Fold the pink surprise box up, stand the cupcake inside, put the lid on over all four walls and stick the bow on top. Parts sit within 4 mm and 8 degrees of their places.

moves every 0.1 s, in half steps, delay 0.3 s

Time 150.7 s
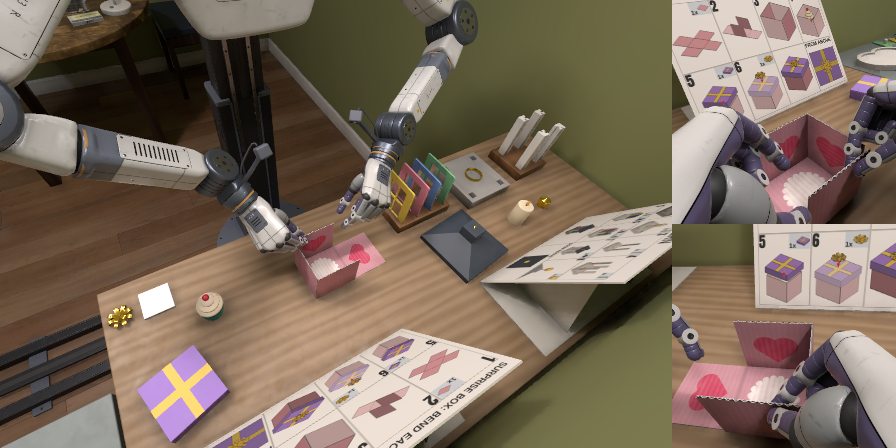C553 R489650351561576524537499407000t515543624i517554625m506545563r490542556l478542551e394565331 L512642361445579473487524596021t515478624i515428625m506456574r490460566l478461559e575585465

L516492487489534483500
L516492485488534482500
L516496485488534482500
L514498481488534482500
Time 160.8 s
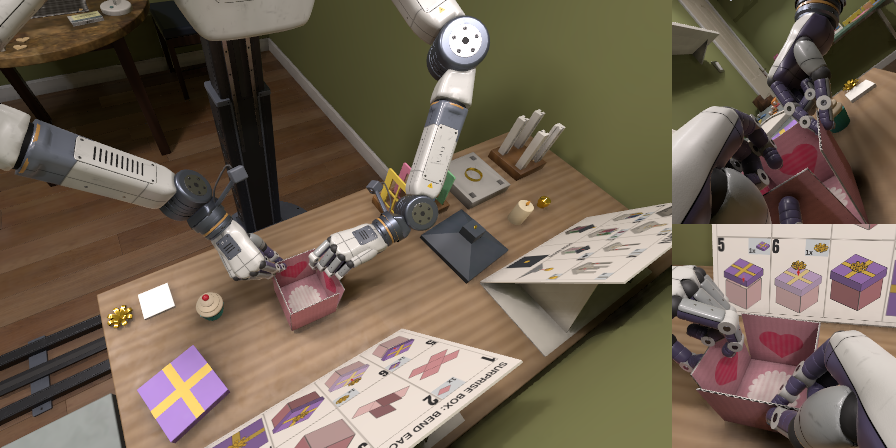C553 R479650335558579522537499407000t516543624i517553625m506545563r490543555l478542551e385557330 L500651332449582473572558538014t517474606i517432608m506456574r490460566l478461560e561575413

L475506483
L476510485
L476512485
L475514488
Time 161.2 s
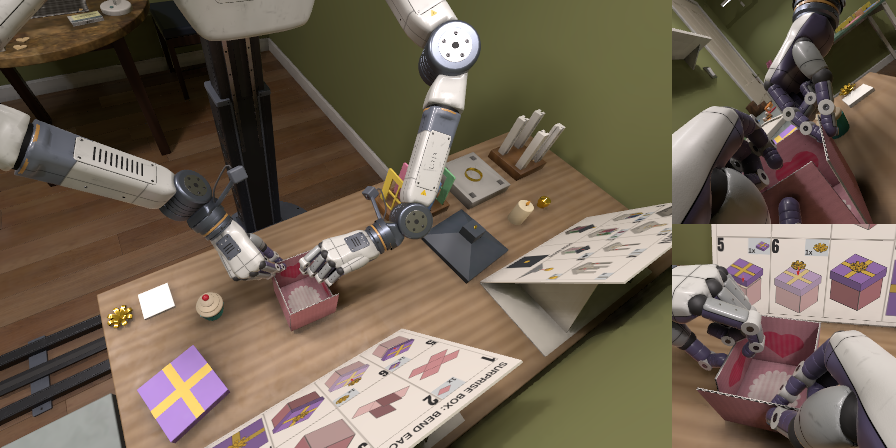C553 R479650335558579522537499407000t516543624i517553625m506545563r490543555l478542551e385557330 L496652329448582474573558536015t517474607i517432608m506456574r490460566l478461560e556576408

L476518489
L481522489
L483524489
L487526492502500499500t501499500
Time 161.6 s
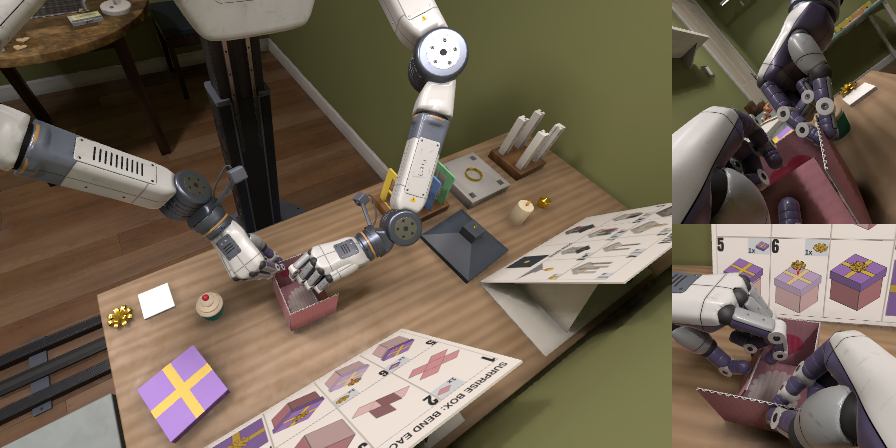C553 R479650335558579522537499407000t516543624i517553625m506545563r490543556l478542551e385557330 L491654327448582475573558536015t517474607i517432608m506456574r490460566l478461560e551578406

L490524492502500496500
L494522494504500495500t501500500
L493518497502500496500
L496516498
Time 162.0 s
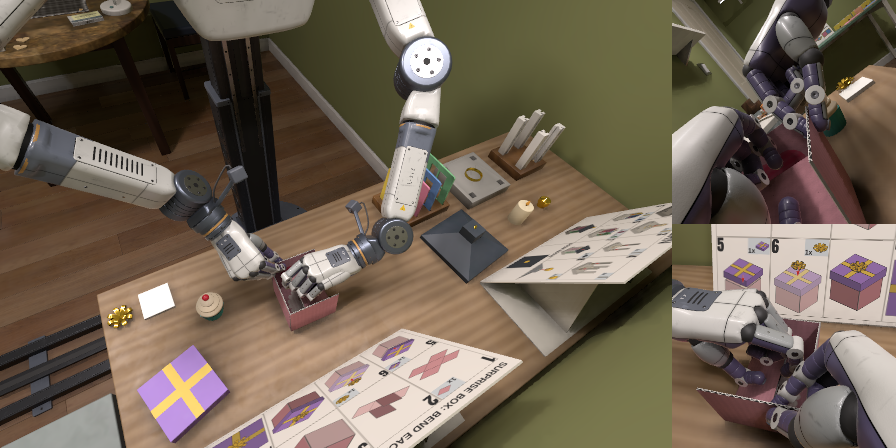C553 R479650335558579522537499407000t516543624i517553625m506545563r490543555l478542551e385557330 L488658325449582475573557537014t517473606i517432608m506456574r490460566l478461560e544582404

L497512499t500501500
L499508498
L499504498
Lt499501500
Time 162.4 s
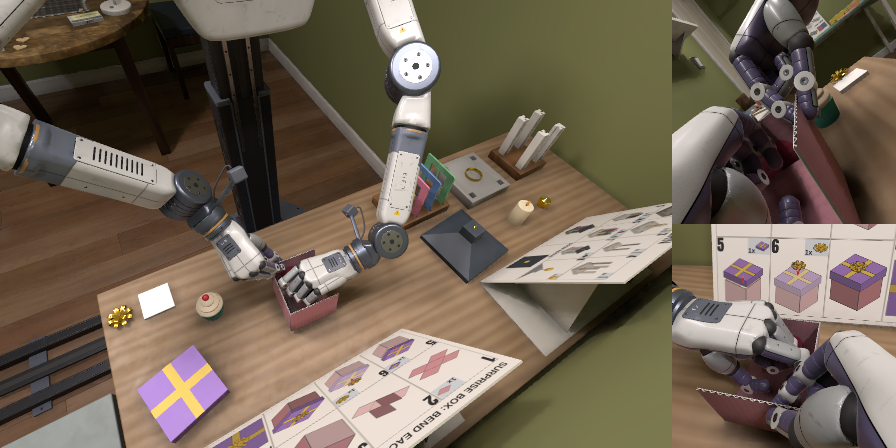C553 R479650335558579522537499407000t516543624i517553625m506545563r490543555l478542551e385557330 L487662324450583476575555537014t518473606i517432608m506456574r490460566l478461560e539583403

hold
L500502500
Rt504526488
Lt500501501
L499502498
L497504499
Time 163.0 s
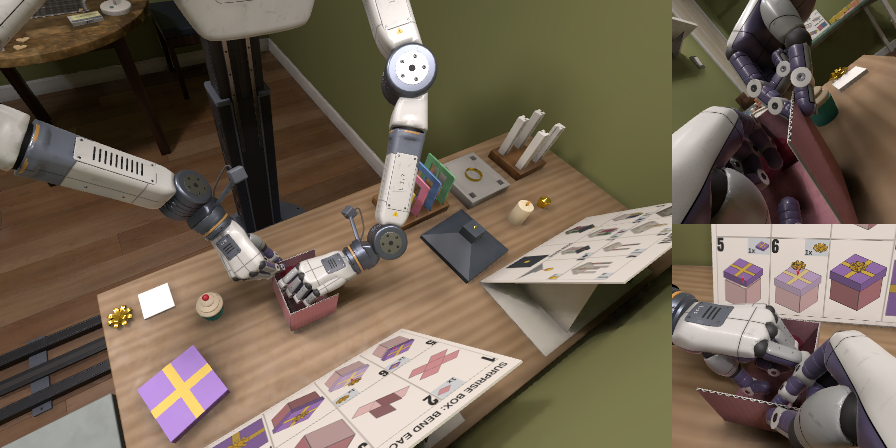C553 R478650335558579522537499407000t516543624i517553625m506545563r490543555l478542551e385557330 L487663324450583476575555537014t517474606i517432608m506456574r490460566l478461560e538584403

hold
L497504499
hold
L497504499500500500500
hold
hold
L497504499500500500500
Lt500501502
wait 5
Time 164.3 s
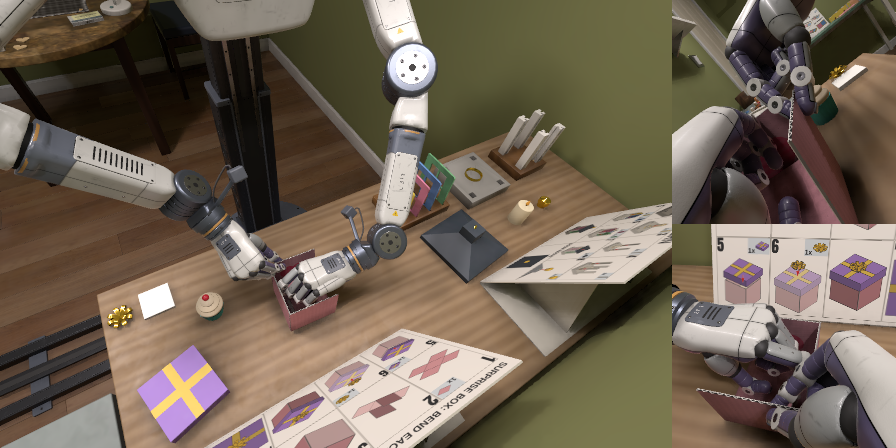C553 R478650335558579522537499407000t515543624i517553625m506545563r490543555l478542551e385557330 L487663324451584476575555537014t517473606i517432608m506456574r490460566l478461560e538584402

hold
hold
hold
Lt501502501
hold
hold
hold
hold
Lt500503501
hold
hold
Lt500502502
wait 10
Lt501502501
hold
hold
hold
hold
hold
hold
hold
Lt500502501
hold
hold
hold
hold
Lt500502501
hold
hold
L501496502t500502500
L502488503
L508478504499500503500
